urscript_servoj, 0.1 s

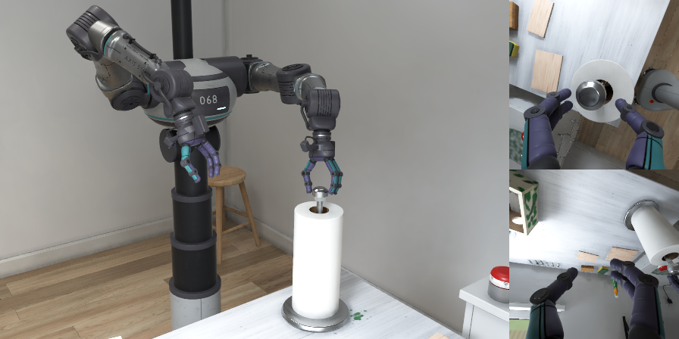R joints 139 31 24 90 -52 -36 -82, 453 -217 1105, 46 11 -88, -33 94 -6, 35, tips 0 -23 96, 8 22 96, -8 23 97. L joints 94 -2 78 31 105 68 -137, 504 20 1042, 26 -21 -94, -95 -22 -21, 46, tips 0 29 96, 8 -30 97, -8 -28 97. Torso joints 415. Camera 1269 -686 1422, -77 55 -31, 58 82 0
servoj([2.4211, 0.5440, 0.4179, 1.5753, -0.9100, -0.6218, -1.4256]) # right
rq_move(149) # right
set_thumb([0.000, -0.023, 0.096]) # right
set_index([0.008, 0.022, 0.096]) # right
set_middle([-0.008, 0.023, 0.097]) # right
servoj([1.6409, -0.0295, 1.3659, 0.5422, 1.8251, 1.1873, -2.3926]) # left
rq_move(113) # left
set_thumb([0.000, 0.029, 0.096]) # left
set_index([0.008, -0.030, 0.097]) # left
set_middle([-0.008, -0.028, 0.097]) # left
set_torso([0.415])

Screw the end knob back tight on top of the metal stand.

set_index([0.008, 0.023, 0.096]) # right
servoj([1.7053, 0.0447, 1.3678, 0.6854, 1.8247, 1.2123, -2.3215]) # left
rq_move(111) # left
set_index([0.008, -0.029, 0.097]) # left
set_middle([-0.008, -0.029, 0.096]) # left
